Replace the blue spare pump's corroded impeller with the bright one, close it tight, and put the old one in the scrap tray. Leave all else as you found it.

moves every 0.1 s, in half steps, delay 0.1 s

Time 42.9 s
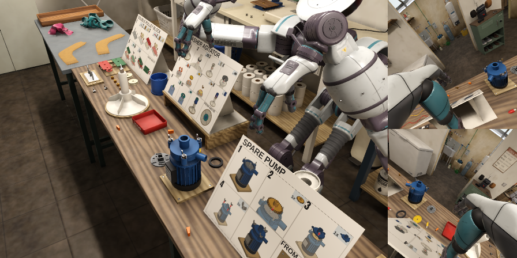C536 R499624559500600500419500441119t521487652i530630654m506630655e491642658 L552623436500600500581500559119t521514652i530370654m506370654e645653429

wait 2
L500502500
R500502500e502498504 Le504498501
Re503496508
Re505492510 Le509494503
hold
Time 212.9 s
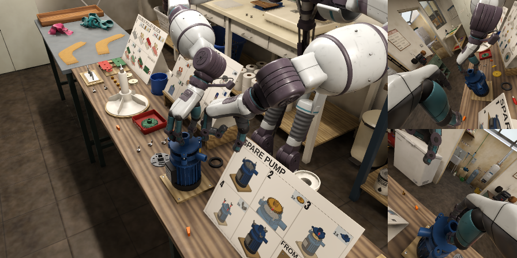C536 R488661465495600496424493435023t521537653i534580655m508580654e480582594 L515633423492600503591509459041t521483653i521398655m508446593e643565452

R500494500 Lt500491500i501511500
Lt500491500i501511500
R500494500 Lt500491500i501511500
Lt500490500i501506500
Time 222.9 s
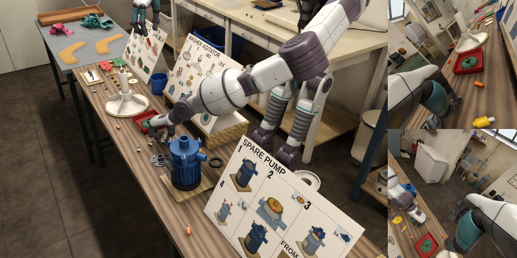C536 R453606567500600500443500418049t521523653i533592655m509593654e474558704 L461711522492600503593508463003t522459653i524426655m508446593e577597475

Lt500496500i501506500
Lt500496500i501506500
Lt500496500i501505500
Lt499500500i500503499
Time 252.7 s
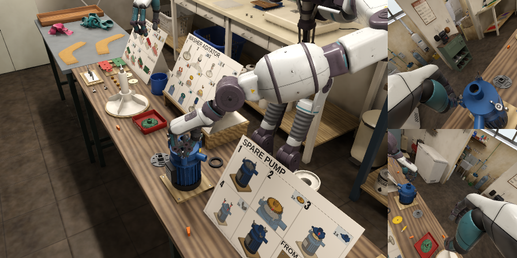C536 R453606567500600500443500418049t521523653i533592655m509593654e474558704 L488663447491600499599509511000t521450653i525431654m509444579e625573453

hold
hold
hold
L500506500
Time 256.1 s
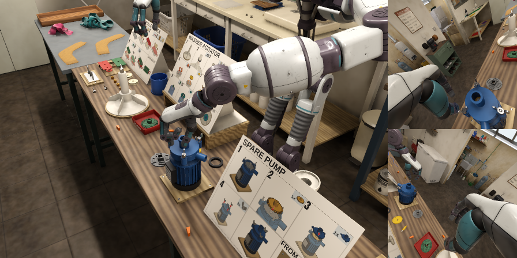C536 R452606567500600500443500418049t521523653i533592655m509593654e474558704 L482654450495600500599505485008t521462653i523422655m509445593e619575454

L479490513498534496500
L476490513498532496500e455514513
L475490515498532496500e451510514
L476490516498530496500e452510515
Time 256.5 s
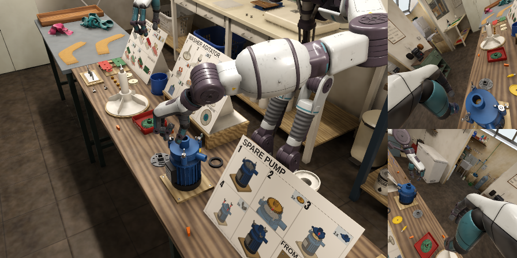C536 R453605567500600500443500418049t521523653i533592655m509593654e474558704 L478652453498600500593502464008t521462653i523422655m509445593e613578456

L478492515500526497500e455508515
L485492507500518497500e466502512
L493498504
hold
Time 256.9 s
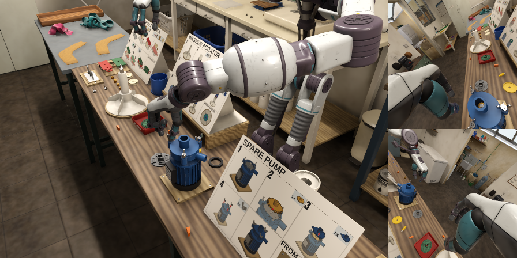C536 R452606567500600500443500418049t521523653i533592655m509593654e474558704 L474651455500600500586500449008t521462653i523422655m509445593e604580459

hold
hold
Lt505498500i500495501m500500502
Lt534484496i498471501m499497521
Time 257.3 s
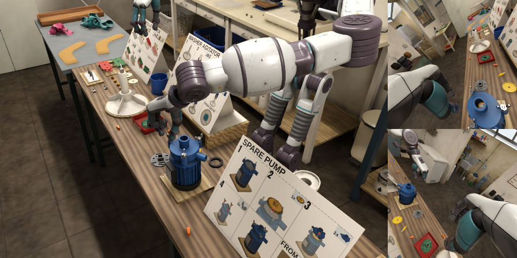C536 R453605567500600500443500418049t521523653i533592655m509593654e474558704 L474651455500600500586500449008t522462653i523421655m509445593e604580459

Lt557462482i502435491m496466554
Lt556442462i507417471m496403552
Lt525433449i513439470m499379515
Lt492444454i511470478m502403476
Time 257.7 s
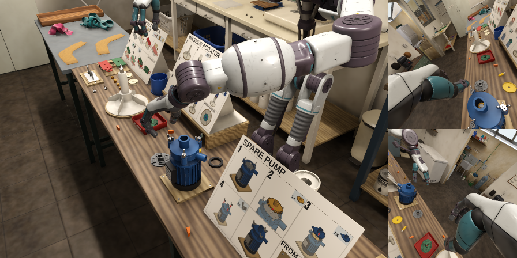C536 R452606567500600500443500418049t521523653i533592655m509593654e474558704 L474651455500600500586500449033t587416627i527344639m504381656e604580459

Lt486470475i508491491
Lt492492494i502502502m500487489
Lt500510508i493528522m499523517
Lt493527516i489569533m499583526
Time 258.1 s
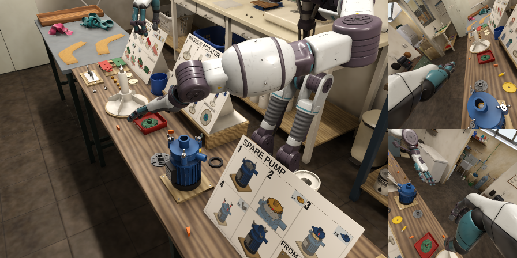C536 R453606567500600500443500418049t521523653i533592655m509593654e474558704 L474651455500600500586500449034t577376594i536330628m506312628e604580459

Lt479542514i491595524m501622488
Lt464552501i497581506m503597449
Lt466543492i501542496m500547444
Lt476528491i501514497m500511475
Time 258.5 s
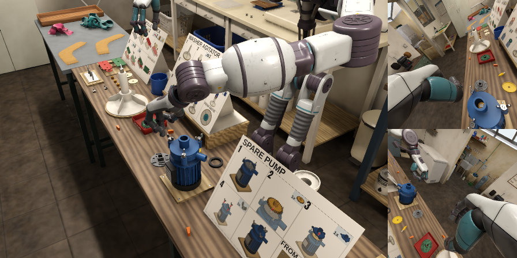C536 R453606567500600500443500418049t521523653i533592655m509593654e474558704 L474651455500600500586500449000t548424607i525431656m507440611e604580459

Lt487512495i500504499m501503492
Lt495502496i500503499m501501495
L513506495t498500498i500504499
L535514486t498500498
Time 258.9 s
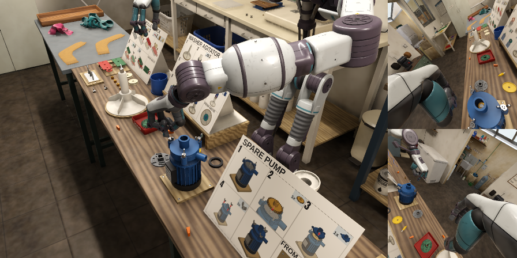C536 R452606567500600500443500418049t521523653i533592655m509593654e474558704 L474651455500600500586500449000t532445602i525437655m508446594e604580459

L557526477
L571534471t499500498
L567542476e559514484
L548548482e539516490
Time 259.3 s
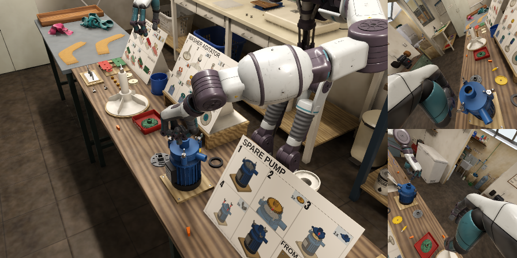C536 R453606567500600500443500418049t521523653i533592655m509593654e474558704 L486657451500600500586500450000t530445600i526440654m509446593e613582456

L525548491e518520498
L508542497e504520501
L500524500
L501514501
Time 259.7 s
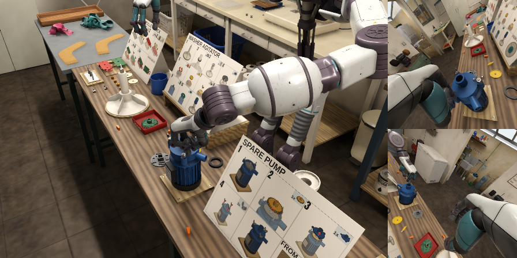C536 R452605567500600500443500418049t521523653i533592655m509593654e474558704 L491665449500600500586500449000t530445600i526440654m509446593e619586455

L501502499
hold
hold
L496502493
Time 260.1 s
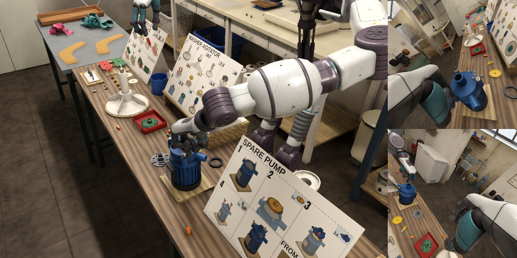C536 R453605567500600500443500418049t521523653i533592655m509593654e474558704 L491666449500600500586500449000t530445600i526440654m509446593e619586455

L493500485
L487500482
L481500485
L476500491i500499500
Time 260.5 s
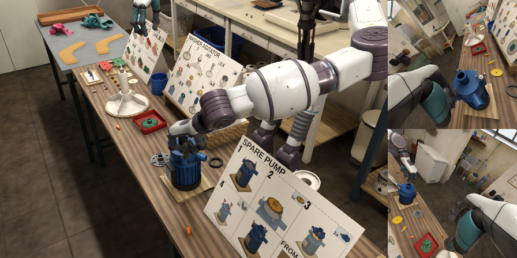C536 R453605567500600500443500418049t521523653i533592655m509593654e474558704 L489666446500600500586500449000t530446600i526442653m509446593e615588456

L470500499i500499500
L471502508i499497501
L472502518i499495502
L481502529i499494502e487492502
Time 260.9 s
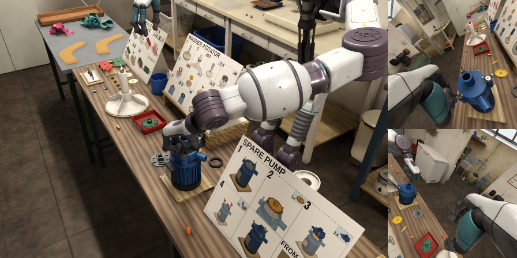C536 R453606567500600500443500418049t521523653i533592655m509593654e474558704 L484666446500600500586500449000t530446600i526444652m509446593e611588457

L492502534
L507500534
L519498529i499495502
L530498518i499495502
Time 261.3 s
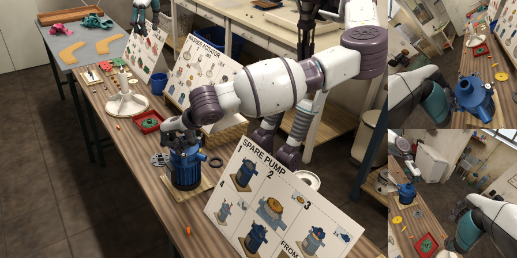C536 R452606567500600500443500418049t521523653i533592655m509593654e474559704 L483667452500600500586500449000t530446600i526438654m509446593e611587457

L533500509
L524502501i501503499
Li501505498
Li501507498
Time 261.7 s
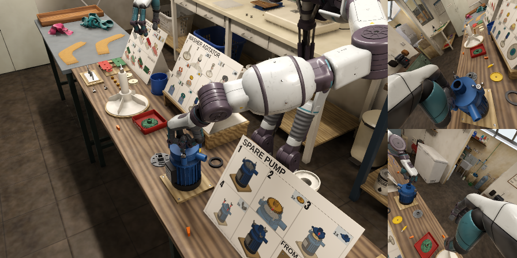C536 R453605567500600500443500418049t521523653i533592655m509593654e474559704 L489666454500600500586500449000t530446600i525436655m509446593e617586455

Li501506498
Li501505498
Li501505498
Li500503499
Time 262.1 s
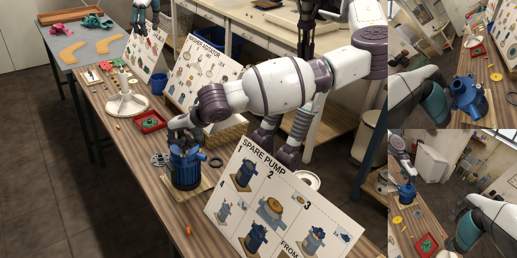C536 R452606567500600500443500418049t521523653i533592655m509593654e474559704 L488667454500600500586500449000t529446600i526440654m509446593e617586455

hold
hold
L510500487i500503499
L519500474e514496497
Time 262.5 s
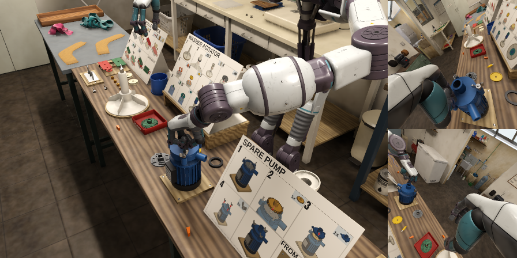C536 R452606567500600500443500418049t521523653i533592655m509593654e474558704 L489667454500600500586500449000t529446600i526441654m509446593e617586455

L515500464
L502500460
L483500465
L470502477i500501500
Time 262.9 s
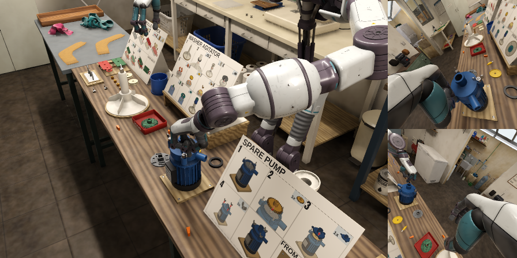C536 R453605567500600500443500418049t521523653i533592655m509593654e474558704 L491666448500600500586500449000t529446600i526442653m509446593e618587455

L462502494
L462502508i500499500
L471500525i500498501
L484500537e492490503
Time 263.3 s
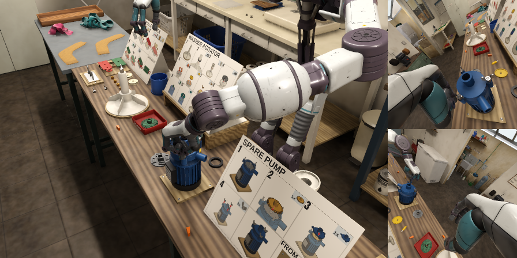C536 R452606567500600500443500418049t521523653i533592655m509593654e474558704 L484667447500600500586500449000t529447600i526443653m509446593e610588457

L501500540i499498501e510486495
L517498535e524488492
L530502520e535494489
L536498506
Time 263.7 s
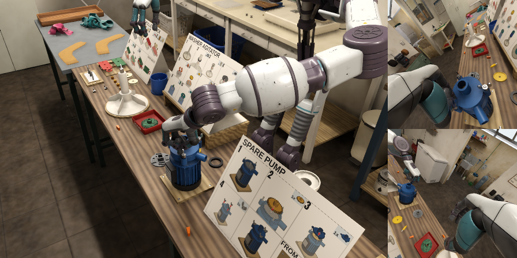C536 R452606567500600500443500418049t521523653i533592655m509593654e474558704 L486667454500600500586500449000t530446600i525438654m509446593e614586456

L535502489
L528502477i500502499
L513502466
L498502462i500503499
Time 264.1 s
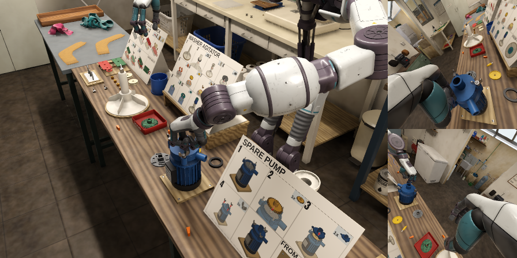C536 R453605567500600500443500418049t521523653i533592655m509593654e474558704 L491667452500600500586500449000t530446600i525437654m509446593e618586455

L479502461i499499500
L465502473i500499501
L462504491i500499500e459498511
L463502509
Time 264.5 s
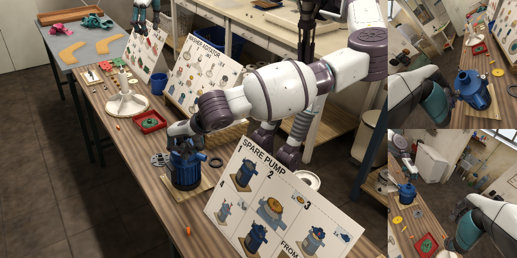C536 R453606566500600500443500418049t521523653i533592655m509593654e474558704 L487667445500600501586500449000t530446600i526443652m509446593e613588456

L472500526i499498501
L484500537i499496502
L502498538
L518500533i500499500
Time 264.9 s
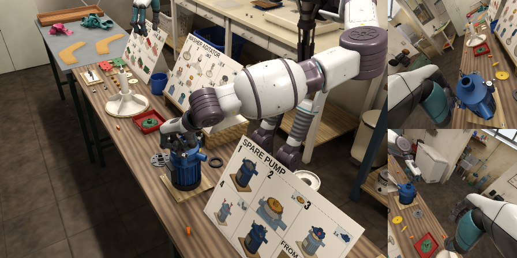C536 R452606567500600500443500418049t521523653i533592655m509593654e474558704 L483667451500600500586500449000t530446600i526441654m509446593e610588457

L529498519
L536500506
L534500488i500500499e529494492
L526502475e518496495
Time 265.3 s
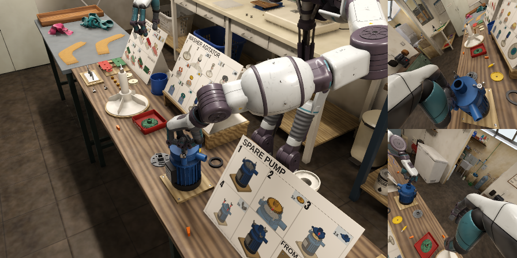C536 R452606567500600500443500418049t521523653i533592655m509593654e474558704 L489667454500600500586500449000t529446600i526439654m509446593e616586455

L510500466
L498502462
L479502467
L468502475i499499500
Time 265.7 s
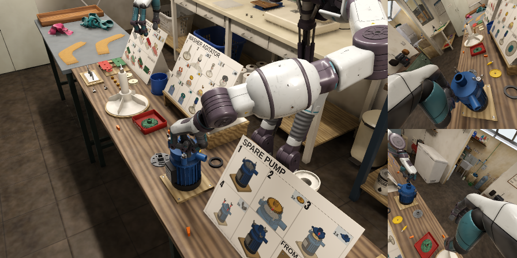C536 R453605567500600500443500418049t521523653i533592655m509593654e474558704 L490667448500600500586500449000t529446600i526441653m509446593e618587455

L460502495
L462500514
L472500529
L485500536i499497501e494490500
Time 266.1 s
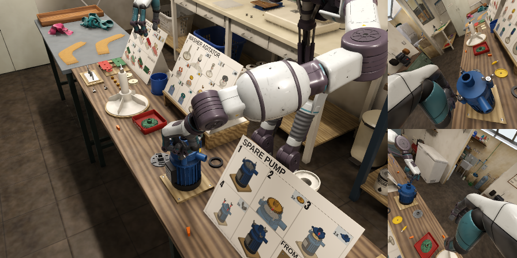C536 R452606567500600500443500418049t521523653i533592655m509593654e474558704 L483667448500600500586500449000t529447600i526442653m509446593e610588457

L504500537i499496501e513486495
L519500532
L532500516
L537502505
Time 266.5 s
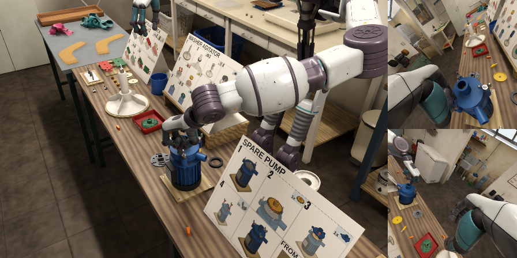C536 R452605567500600500443500418049t521523653i533592655m509593654e474558704 L485667454500600500586500449000t529446600i526439654m509446593e612586456

L535502486
L525500474
L512502464
L498502462
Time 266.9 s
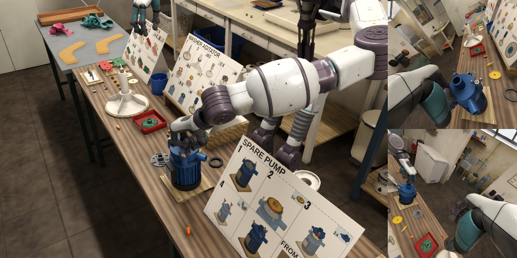C536 R453605567500600500443500418049t521523653i533592655m509593654e474558704 L491667451500600500586500449000t529446600i526439654m509446593e619586455

L483500465
L477500478e471498508
L473502491
L473500499
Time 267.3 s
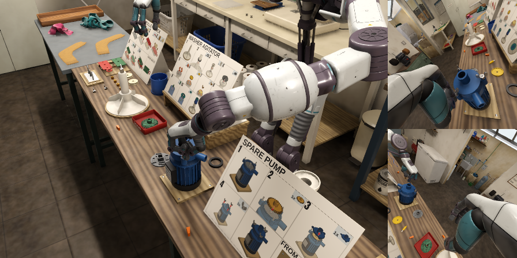C536 R453605567500600500443500418049t521523653i533592655m509593654e474558704 L488667445500600500586500449000t529447600i526441653m509446593e614587456

L479500505
L482500508
L483500509
L485500513
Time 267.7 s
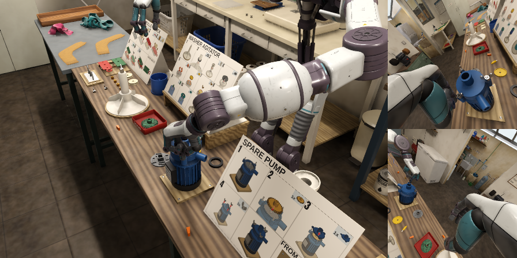C536 R453605567500600500443500418049t521523653i533592655m509593654e474558704 L486667446500600500586500449000t529447600i526443653m509446593e612588457

L488500513
L488500513
hold
L489500512
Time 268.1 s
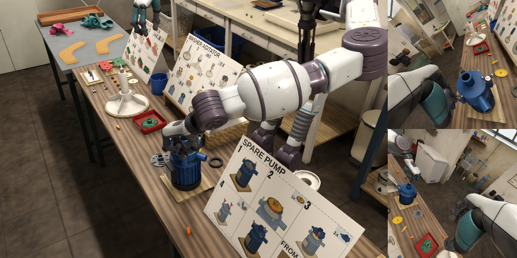C536 R453605566500600500443500418049t521523653i533592655m509593654e474558704 L485667446500600500586500449000t529448601i527445652m509446593e611588457

hold
hold
Li498492503
L500500506
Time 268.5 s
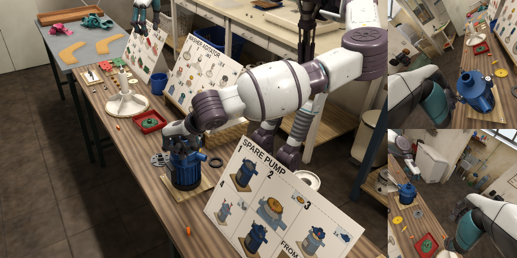C536 R453605566500600500443500418049t521523653i533592655m509593654e474558704 L485667446500600500586500449000t529448601i527445652m509446593e611588457

L518500495i498490503
L527484492i498489503
L520456497i499494502e522472491
L517436517i500499500e529458489
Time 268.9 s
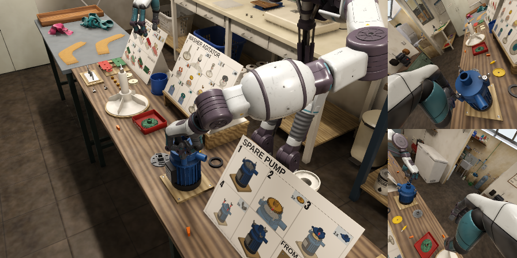C536 R452606567500600500443500418049t521523653i533592655m509593654e474558704 L488665446500600500586500449000t530446600i525436655m509446593e614588456

L530442547i501504499e545458487
L547476572i501505499e560474486
L552498582i501505499e565482487
L549524576i500502499e552496492
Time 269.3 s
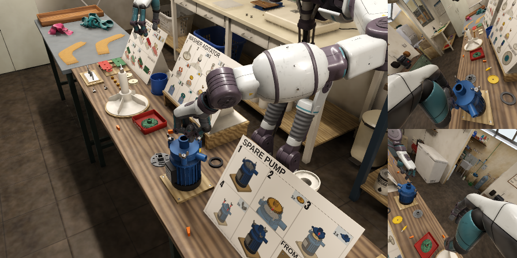C536 R453605567500600500443500418049t521523653i533592655m509593654e474558704 L497656458500600499586500450000t530446600i526439654m509446593e627579453

L540542560e535508495
L524546536i500501500
L509546517i500499500
L502532504
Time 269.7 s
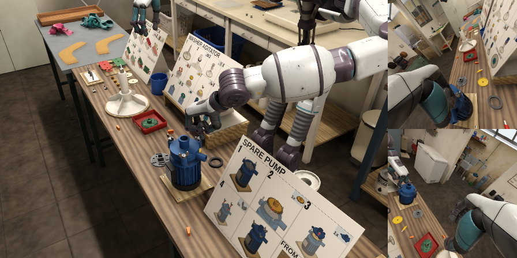C536 R453606567500600500443500418049t521523653i533592655m509593654e474558704 L502664467500600499586500449000t530446600i526441653m509446593e632580452

L500514500i500499500
hold
hold
hold
